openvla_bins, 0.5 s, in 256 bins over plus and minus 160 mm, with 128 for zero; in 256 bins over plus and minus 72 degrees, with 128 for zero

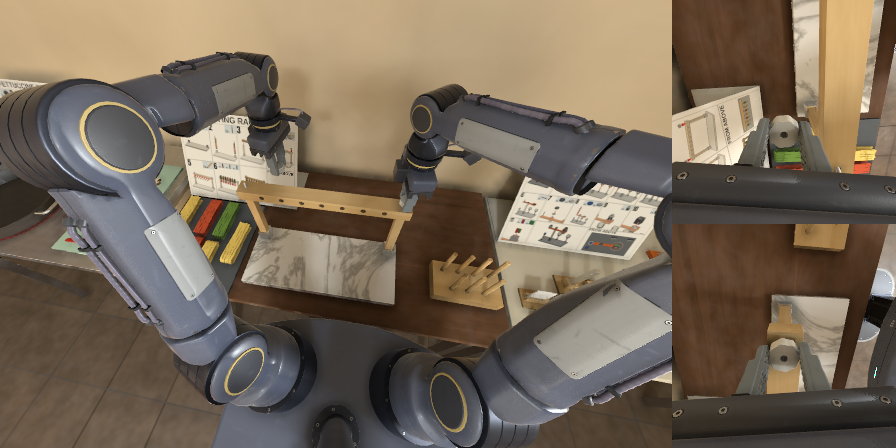R 165 -55 577, 0 55 83, -2 83 -55, 31. L -150 -151 640, 0 55 83, -32 79 -52, 30. Base. Camera 731, 0 -56 -83

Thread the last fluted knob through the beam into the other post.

128 128 128 128 128 128 45 72 139 81 128 139 145 44 128 128 128
